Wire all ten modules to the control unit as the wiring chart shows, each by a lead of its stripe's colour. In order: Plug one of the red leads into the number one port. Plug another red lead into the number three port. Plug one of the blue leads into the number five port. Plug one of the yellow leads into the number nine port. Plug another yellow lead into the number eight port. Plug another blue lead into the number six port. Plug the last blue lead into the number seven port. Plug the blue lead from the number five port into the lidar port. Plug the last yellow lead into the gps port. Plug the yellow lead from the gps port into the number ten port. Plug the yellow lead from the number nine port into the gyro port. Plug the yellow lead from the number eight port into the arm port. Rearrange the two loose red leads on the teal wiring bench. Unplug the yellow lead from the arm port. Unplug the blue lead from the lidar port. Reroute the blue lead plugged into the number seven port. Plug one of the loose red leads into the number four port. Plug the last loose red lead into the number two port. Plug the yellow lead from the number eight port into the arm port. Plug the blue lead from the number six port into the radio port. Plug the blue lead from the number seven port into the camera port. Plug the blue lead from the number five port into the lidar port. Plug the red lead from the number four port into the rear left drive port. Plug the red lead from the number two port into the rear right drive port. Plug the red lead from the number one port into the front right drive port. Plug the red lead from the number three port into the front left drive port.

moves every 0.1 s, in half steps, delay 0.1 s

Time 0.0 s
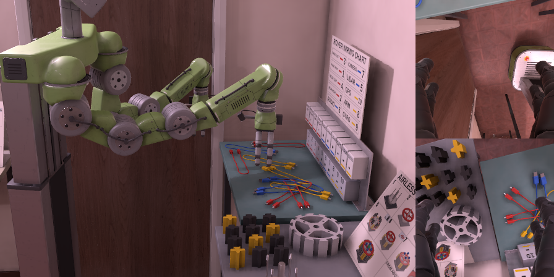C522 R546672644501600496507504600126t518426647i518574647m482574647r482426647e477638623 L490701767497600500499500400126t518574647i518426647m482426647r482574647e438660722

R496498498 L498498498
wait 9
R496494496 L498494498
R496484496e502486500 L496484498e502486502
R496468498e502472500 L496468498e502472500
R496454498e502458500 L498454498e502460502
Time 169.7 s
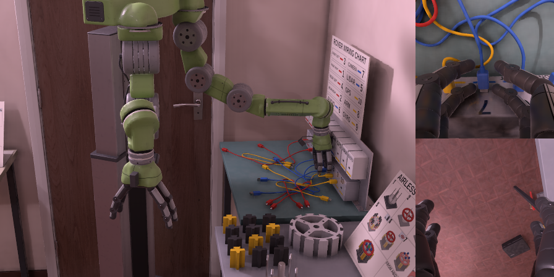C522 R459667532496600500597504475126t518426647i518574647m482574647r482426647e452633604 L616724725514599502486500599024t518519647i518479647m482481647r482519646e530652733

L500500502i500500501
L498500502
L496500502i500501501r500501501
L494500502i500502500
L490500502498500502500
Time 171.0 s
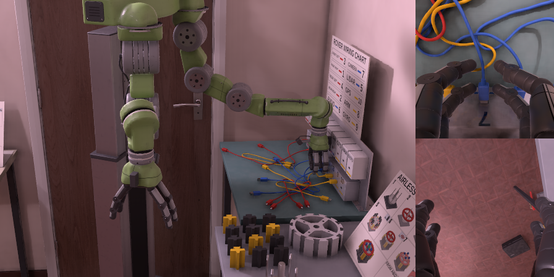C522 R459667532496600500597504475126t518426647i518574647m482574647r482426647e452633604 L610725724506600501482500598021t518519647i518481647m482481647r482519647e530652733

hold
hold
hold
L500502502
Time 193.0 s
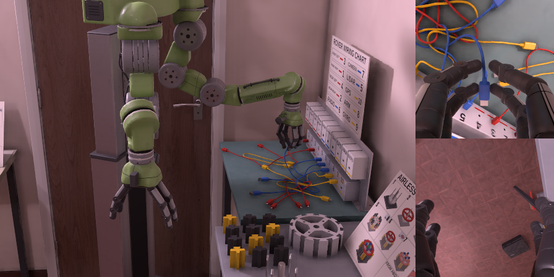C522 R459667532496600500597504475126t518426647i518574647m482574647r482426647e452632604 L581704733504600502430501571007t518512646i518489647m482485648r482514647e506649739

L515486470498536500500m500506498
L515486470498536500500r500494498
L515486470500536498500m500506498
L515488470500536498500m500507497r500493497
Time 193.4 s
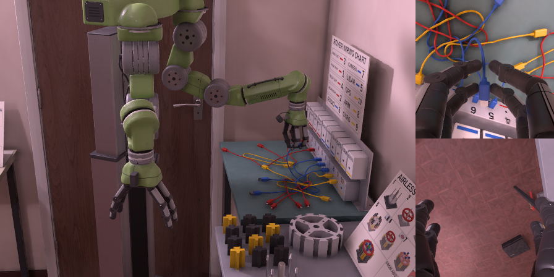C522 R459666532496600500597504475126t518426647i518574647m482574647r482426647e452633604 L585702727504600501448501586007t518512646i518489647m482486647r482514647e510649737

L519486470498538498500
L525486472498536500500m500508497
L536490479500526500500r500492497
L544494489500518500500m500508497
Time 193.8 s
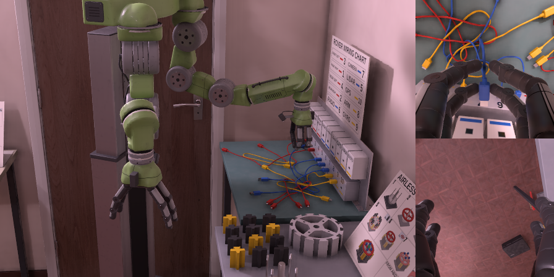C522 R459667532496600500597504475126t518426647i518574647m482574647r482426647e452633604 L592699720505600499476502597007t518512646i518489647m482486647r482514647e517647734

L540498497498510498500
L530500503m500509497r500491497
L522502506
L516502506m500510497
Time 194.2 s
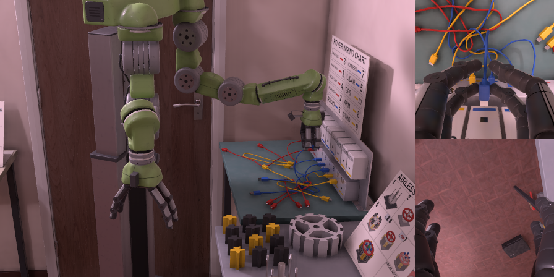C522 R460667532496600500597504475126t518426647i518574647m482574647r482426647e452633604 L601699718505600499482502598007t518512646i518489647m482486647r482514647e524646733

L512500504r500490497
L510498504m500510496
L506500502m500510496
L504500502500500500500r500489496
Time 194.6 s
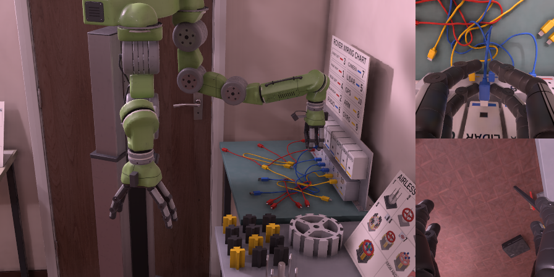C522 R459667532496600500597504475126t518426647i518574647m482574647r482426647e452633604 L603699719505600499482502598007t518512646i518489647m482486647r482514647e525645732

Lm500511496
Lr500488496
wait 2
Lm500512495r500487495
hold
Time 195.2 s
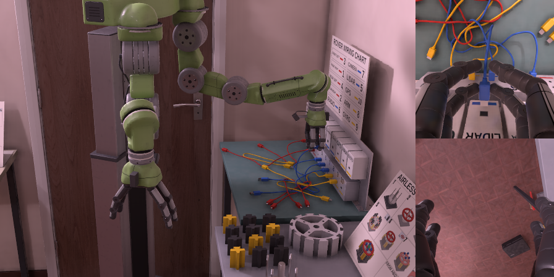C522 R459667532496600500597504475126t518426647i518574647m482574647r482426647e452633604 L604699719505600499482502598007t518512646i518489647m482487647r482514647e526645732

L500500502
L502500502r500486495
L504500504500500502500m500513495
L508498504r500486494
L512498504498500504500
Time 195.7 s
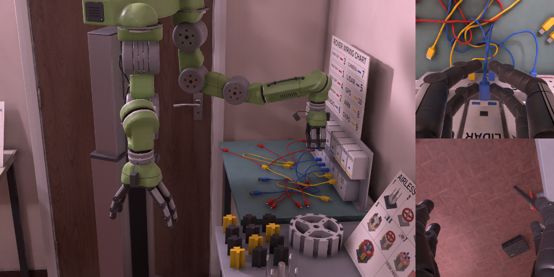C522 R459667532496600500597504475126t518426647i518574647m482574647r482426647e452633604 L605699719504600499482502598007t518512646i518489647m482487647r482514647e528644732

L514500504m500513494r500485494
L514500504500500502500m500514494
L510500504500500502500r500485494
L506498502
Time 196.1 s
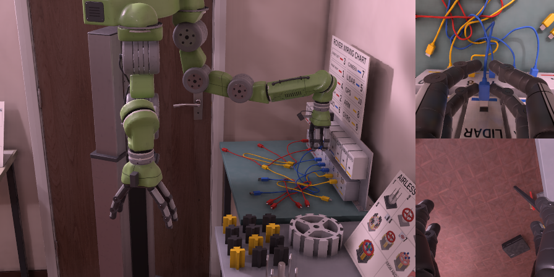C522 R459667532496600500597504475126t518426647i518574647m482574647r482426647e452633604 L608700719502600498482502598007t518512646i518489647m482486647r482513647e532642732

L504498502
L504500504m500515494r500485493
L506498504
L506498502r500484493
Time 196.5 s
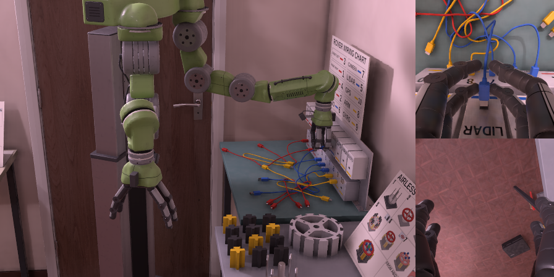C522 R459667532496600500597504475126t518426647i518574647m482574647r482426647e452633604 L609700719502600498481502598007t518512646i518489647m482486647r482513647e533642732

L506500502m500516493
L504500504
hold
hold
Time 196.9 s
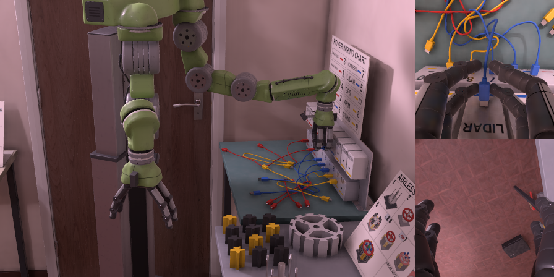C522 R459667532496600500597504475126t518426647i518574647m482574647r482426647e452633604 L610700719502600498482502598007t518512646i518489647m482486647r482513647e534641732

Lm500517493r500483493
Lt500499500i500502500m500512495r500489495
L500498502t500495500i500505500m500504499r500496499
Lm500502499r500498499
Lt500495500i500505500m500501500r500499500
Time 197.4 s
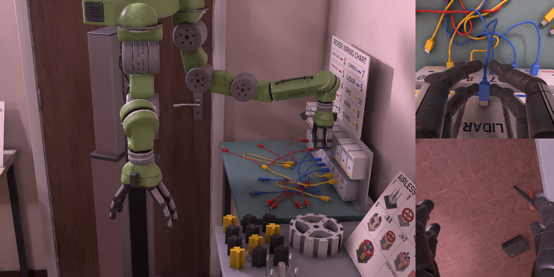C522 R459667532496600500597504475126t518426647i518574647m482574647r482426647e452633604 L610700719502600498482502598002t518509647i518491647m482486647r482514647e534641732

Lt500499500i500502499m500504499r500496499
Lt500491496i500514493m500517493r500483493
Lt500481489i500528482m500531483r500469483
L498498502t500473481i500538470m500543470r500457470
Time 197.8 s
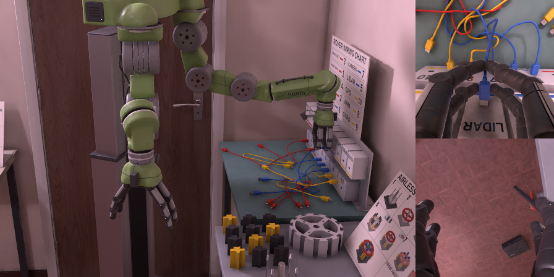C522 R459667532496600500597504475126t518426647i518574647m482574647r482426647e452633604 L610699719502600498481502598000t518506646i518495645m482487647r482513647e534641732

Lt500472481i500538470m500543470r500457470
Lt500473482i500538471
L500496502m500542471r500458471
L502496504
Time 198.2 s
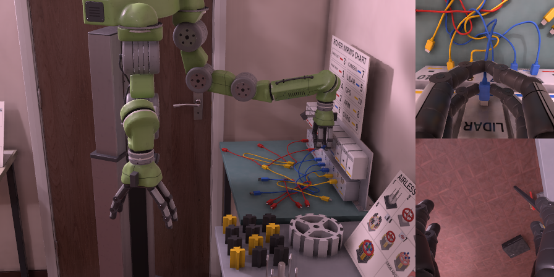C522 R459667532496600500597504475126t518426647i518574647m482574647r482426647e452633604 L610699719502600498481502598000t518505645i518496645m482488646r482513646e534641732

L504498504
L506498504
L506498504
L508498504
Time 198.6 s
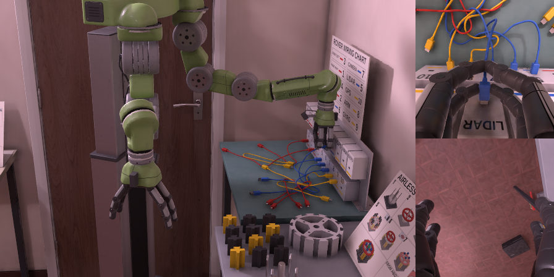C522 R459667532496600500597504475126t518426647i518574647m482574647r482426647e452633604 L611699719501600498482502598000t518505645i518496645m482488646r482513646e535641732

L508498504
L508496504
L510496504
L512498504500498496500
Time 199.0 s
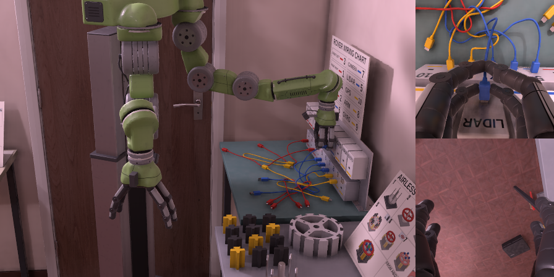C522 R459667532496600500597504475126t518426647i518574647m482574647r482426647e452633604 L612699719501600498482502598000t518505645i518496645m482488646r482513646e536640732

L514498504
L512498504
L512496504
hold
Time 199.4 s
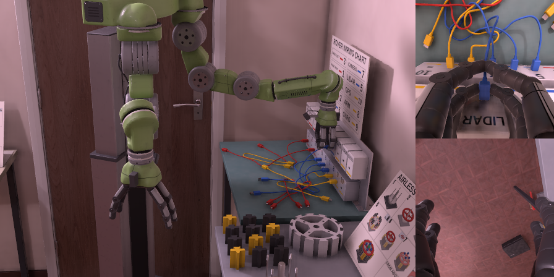C522 R459667532496600500597504475126t518426647i518574647m482574647r482426647e452633604 L613699720502600499481502598000t518505645i518496645m482488646r482513646e537640731

hold
hold
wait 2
L508496504
L504496504
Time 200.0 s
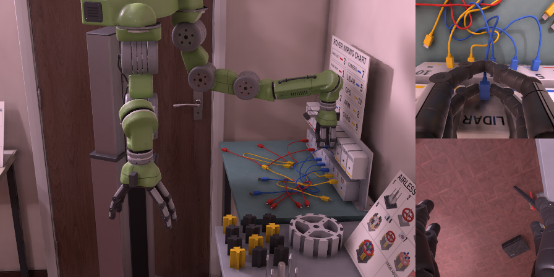C522 R459667532496600500597504475126t518426647i518574647m482574647r482426647e452633604 L613699720502600498481502598000t518505645i518496645m482488646r482513646e537640731

L502498504
L500498502500500500500
L498496502
L496496502
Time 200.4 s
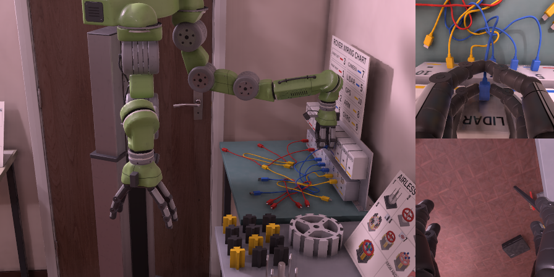C522 R460667532496600500597504475126t518426647i518574647m482574647r482426647e452633604 L613699720502600499481502598000t518505645i518496645m482488646r482513646e537640731

hold
L494498502
hold
hold
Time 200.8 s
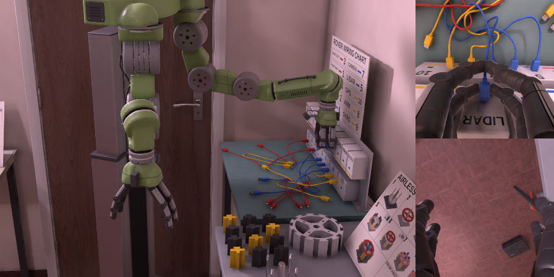C522 R460666532496600500597504475126t518426647i518574647m482574647r482426647e452633604 L613699720502600498481502598000t518505645i518496645m482488646r482513646e536640732

Lt500474483i500537472m500542472r500458472
Lt500482489i500527482m500533481r500467481
Lt500499498i500506496m500513494r500487494
Lt500511501i500489501m500497500r500502500
Lt500512502i500487502m500495500r500504500
Lm500495500r500504500
Lt500504501m500496500r500503500
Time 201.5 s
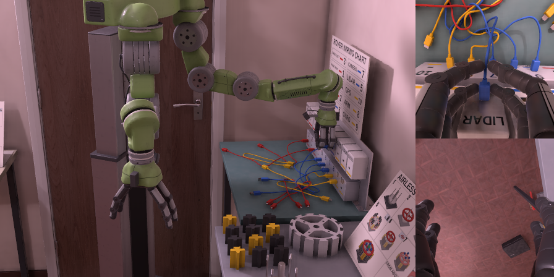C522 R459666532496600500597504475126t518426647i518574647m482574647r482426647e452633604 L613699720502600498481502598008t518513646i518489645m482485647r482515647e536640732

Lm500499500r500501500
hold
Lm500501500
hold
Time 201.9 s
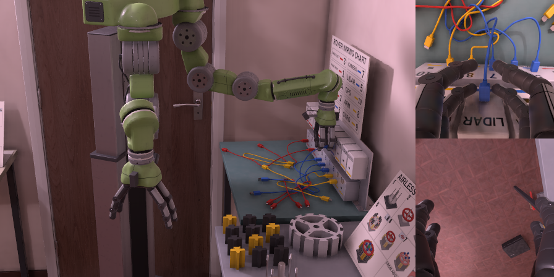C522 R459667532496600500597504475126t518426647i518574647m482574647r482426647e452633604 L612699719502600499481502598018t518517647i518483647m482482647r482518647e536640732

L498496502
L496494502
L494490502
L490484502
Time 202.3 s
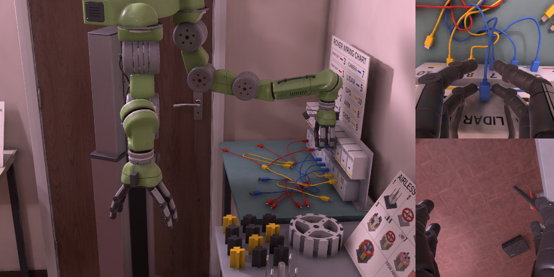C522 R459667532496600500597504475126t518426647i518574647m482574647r482426647e452633604 L612699719502600499481502598018t518517647i518483647m482482647r482518647e536640732

L480478498
L470478491
L465480471504500498500
L469486451510500494500
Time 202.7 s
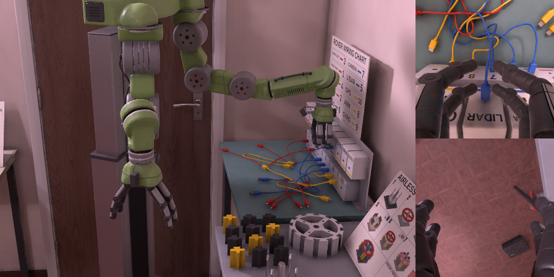C522 R459666532496600500597504475126t518426647i518574647m482574647r482426647e452633604 L608694718503600499481502598018t518517647i518483647m482483647r482518647e531640731

L481494436516500490500
L491504432518498488500
L497528446518498488500
L501550468516498488500
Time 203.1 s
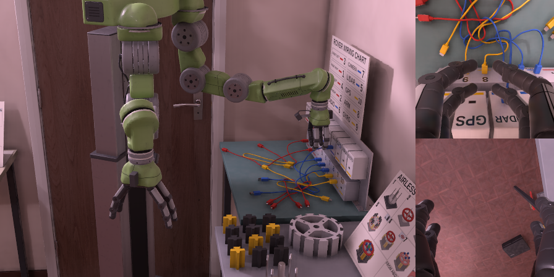C522 R459667532496600500597504475126t518426647i518574647m482574647r482426647e452633604 L605694705510599510480492598018t518517647i518483647m482483647r482518647e528642722

L504566492514498488500
L504570508510500490500
L502568516508500490500
L502562520506500490500
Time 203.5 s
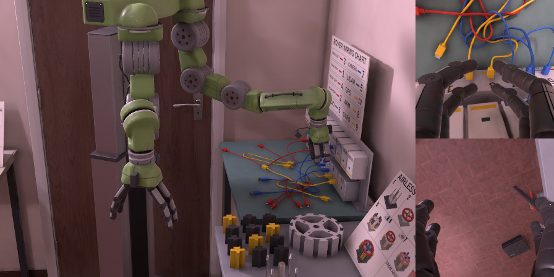C522 R459667532496600500597504475126t518426647i518574647m482574647r482426647e452633604 L606707703517596520478484596018t518517647i518483647m482483647r482518647e525648721

L504552524
L504542526
L504534524500500498500
L504528522
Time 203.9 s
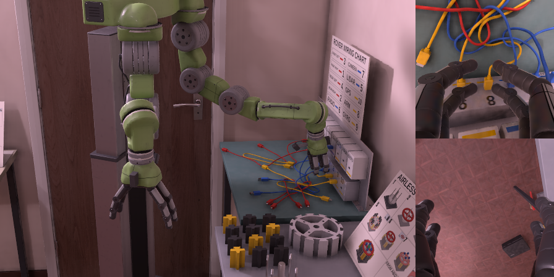C522 R459667532496600500597504475126t518426647i518574647m482574647r482426647e452633604 L608717708520595522478482596018t518517647i518483647m482483647r482518647e524652722

L502522518
L502518512
L500518508
L500516506
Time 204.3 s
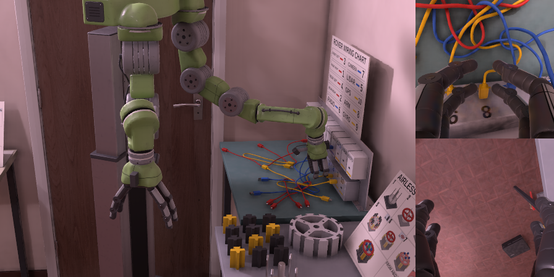C522 R459667532496600500597504475126t518426647i518574647m482574647r482426647e452633604 L608722711521595523478482596018t518517647i518483647m482483647r482518647e524654723

L500514504
L500510504
L500506504
hold
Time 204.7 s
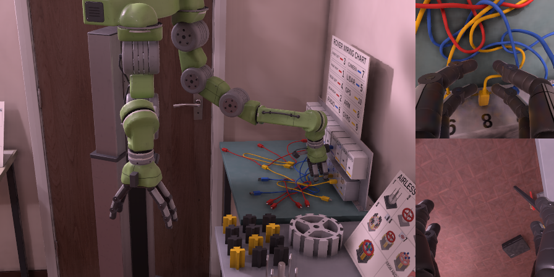C522 R459667532496600500597504475126t518426647i518574647m482574647r482426647e452633604 L609725711521595523478482596018t518517647i518483647m482483647r482518647e525654723

hold
hold
L504500502
L508500504
L512498504
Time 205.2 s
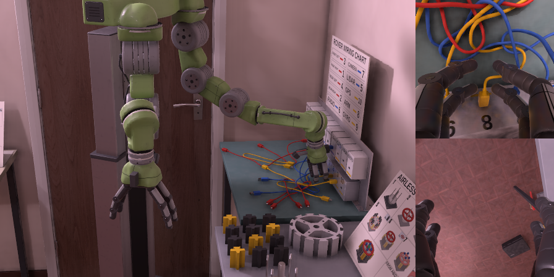C522 R459667532496600500597504475126t518426647i518574647m482574647r482426647e452633604 L609725711521595522478482596018t518517647i518483647m482483647r482518647e526654723

L510498504
hold
L500500502
hold
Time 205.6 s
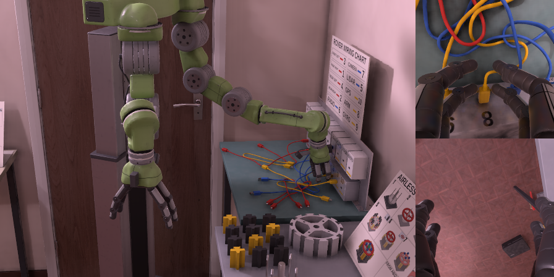C522 R459667532496600500597504475126t518426647i518574647m482574647r482426647e452633604 L611725711521595522478482596018t518517647i518483647m482483646r482518647e527653723

hold
Lt500494500i500505500m500505500r500495500
hold
Lt500494500i500506500m500505500r500495500
Lt500494500i500506500m500500499r500499500
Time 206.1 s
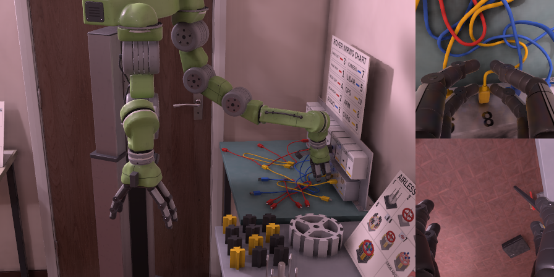C522 R459667532496600500597504475126t518426647i518574647m482574647r482426647e452633604 L611725711521595522478482596009t518512647i518487647m482485647r482515647e527653723

Lt500494500i500506500
Lt500493499i500506499m500500499r500500499
Lt500493499i500506500
Lt500493499i500505500m500501500
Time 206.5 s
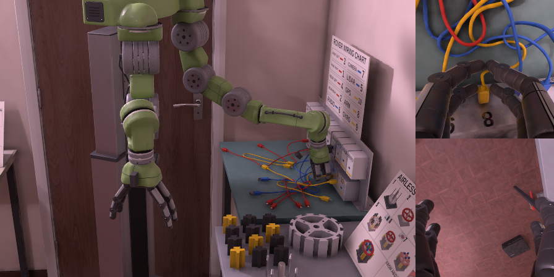C522 R459667532496600500597504475126t518426647i518574647m482574647r482426647e452633604 L611725711521595522478482596000t518507647i518493647m482484647r482515647e527653723

Lt500493499i500506500m500501500
Lt500494497i500506497m500505499r500496499
Lt500484492i500521489m500519493r500481493
Lt500474484i500535476m500534482r500467482
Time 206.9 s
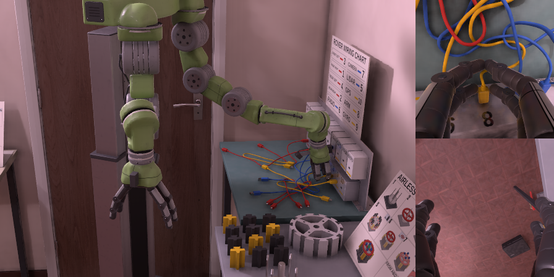C522 R459667532496600500597504475126t518426647i518574647m482574647r482426647e452633604 L611725711521595522478482596000t519505648i518494648m482485647r482513646e527653723

L500498504t500467478i500543466m500543472r500459473
L504498504t500468478
L506498504
L508498504
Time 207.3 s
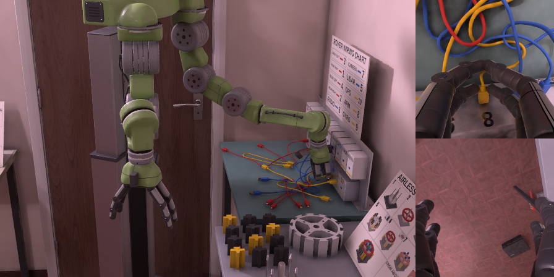C522 R459667532496600500597504475126t518426647i518574647m482574647r482426647e452633604 L611725711521595522478482596000t519504647i518495647m482486646r482511645e527653723

L510498504500498498500
L512496504
L514496504
hold
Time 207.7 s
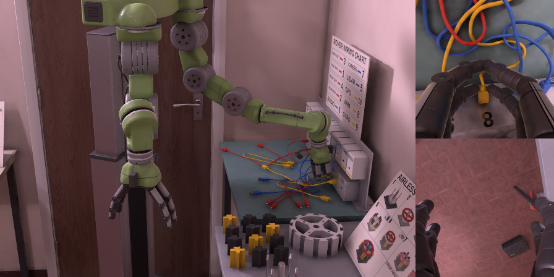C522 R459667532496600500597504475126t518426647i518574647m482574647r482426647e452633604 L612725711521595523477482596000t519504647i518495647m482486646r482511645e528653723

hold
L512496502
L510496502
L508496502
L506496502
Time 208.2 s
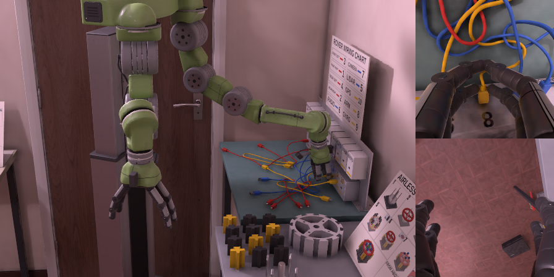C522 R459666532496600500597504475126t518426647i518574647m482574647r482426647e452633604 L612725711521595523477482596000t519504647i518495647m482486646r482511645e528653723

L504496502
L500496502
L498496502500500500500
L498496502
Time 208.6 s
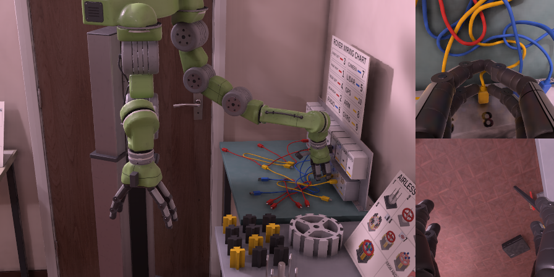C522 R459667532496600500597504475126t518426647i518574647m482574647r482426647e452633604 L611725711521595523477482596000t519503647i518495647m482486646r482511645e527653723

hold
L498498502
hold
L498498502
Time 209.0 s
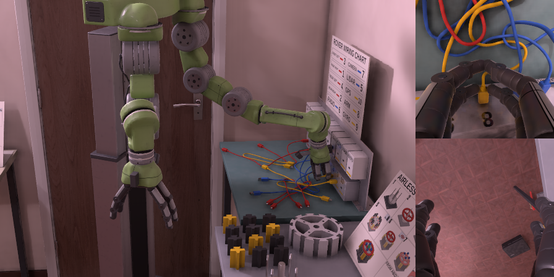C522 R459667532496600500597504475126t518426647i518574647m482574647r482426647e452633604 L611725711521595523477482596000t519503647i518495647m482486646r482511645e527653723

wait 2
Lt499473481i500539471m500538476r500464477
Lt499489491i500520486m500523488r500480489
Lt500508498i500496497m500503498r500500499
Lt500515500i500486500m500496500r500507501
Lm500495500r500508501
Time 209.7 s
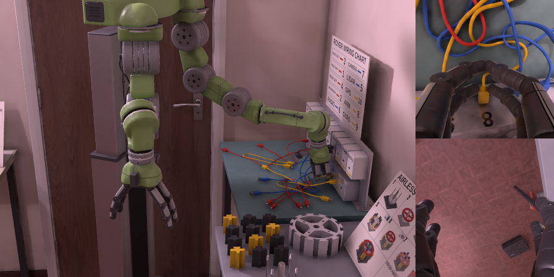C522 R459667532496600500597504475126t518426647i518574647m482574647r482426647e452633604 L611725711521595523477482596000t518506646i518495645m482485646r482513646e527653723

Lm500495500r500507501
Lm500496501r500503501
Lm500496501
Lm500496501r500499500
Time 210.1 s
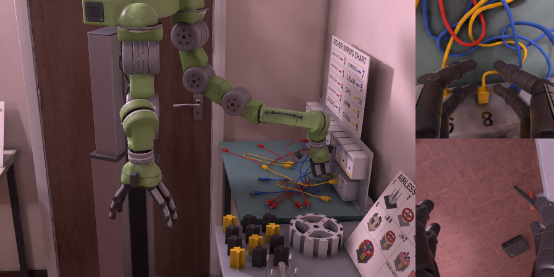C522 R459666532496600500597504475126t518426647i518574647m482574647r482426647e452633604 L611725711521595523477482596022t518519647i518481647m482482646r482520647e527653723

hold
L498498500
L498496500
L496492500m500496501
L494486498
L488478492
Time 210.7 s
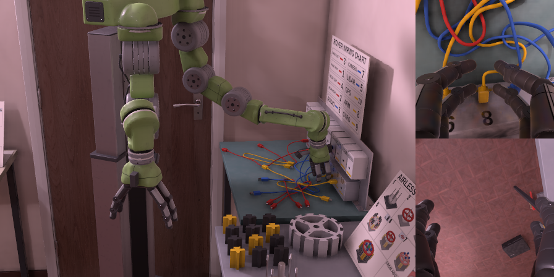C522 R459667532496600500597504475126t518426647i518574647m482574647r482426647e452633604 L611724711521595523477482596022t518519647i518481647m482480647r482519647e526653723

L480468482m500501500
L475460470498504502500m500502500
L471460457496512504500m500503500
L475472454494520506500
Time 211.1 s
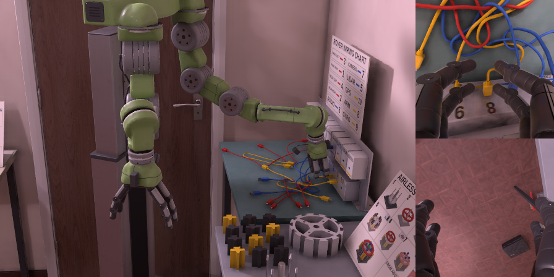C522 R459667532496600500597504475126t518426647i518574647m482574647r482426647e452633604 L607717706521595521479483596022t518519647i518481647m482480647r482519647e523652721

L485486460492528508500
L495498468492532510500
L497500468492534512500
L497500468492534512500
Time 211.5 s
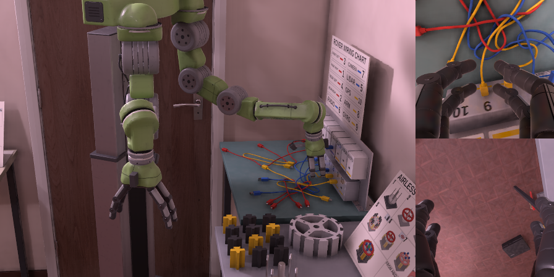C522 R459667532496600500597504475126t518426647i518574647m482574647r482426647e452633604 L605715697519597514497487599022t518519647i518481647m482481647r482519647e523651720

L497500470492532512500
L499504472492532512500
L502514474492532512500
L502526480494530512500
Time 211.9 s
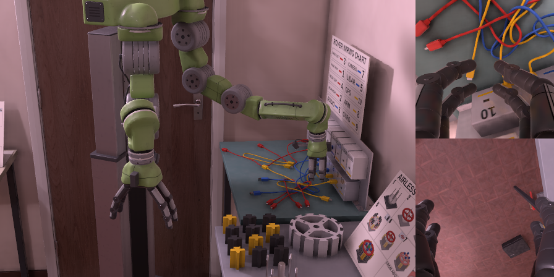C522 R459667532496600500597504475126t518426647i518574647m482574647r482426647e452633604 L605717688511599504526494596022t518519647i518481647m482481647r482519647e528648718

L504532488494524510500
L504534494496516506500
L504530500498512504500
L504524502498508502500
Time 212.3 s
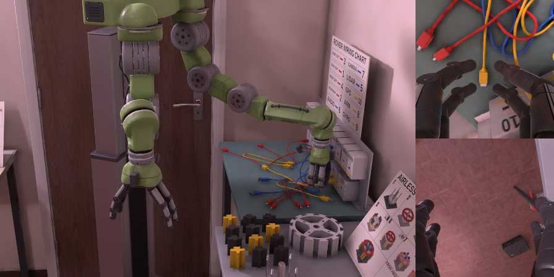C522 R460667532496600500597504475126t518426647i518574647m482574647r482426647e452633604 L606724684505600500541498591022t518519647i518481647m482481647r482519647e533647716

L502518500498506502500
L500514502498504502500
L502506502498504500500
L500504502
